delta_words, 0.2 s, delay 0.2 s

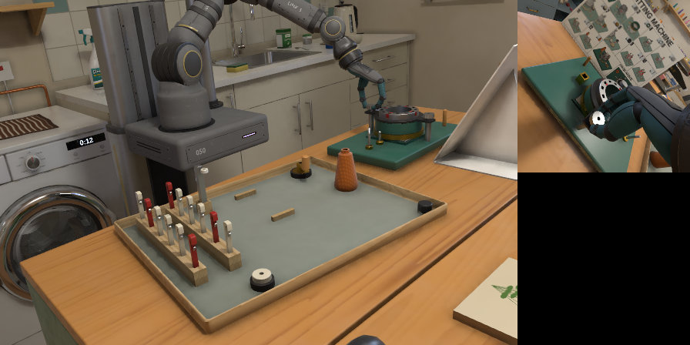R 268 306 1211, -2 100 3, 77 3 -63, 18, tips 13 23 104, 17 55 105, 4 52 104. Base. Camera 1264, -3 36 93, 100 9 0

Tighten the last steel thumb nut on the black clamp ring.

R right 2 up 2 away 3 tipnear 2 cw 59 close 15t503514497i499490497m500498499 B500500500
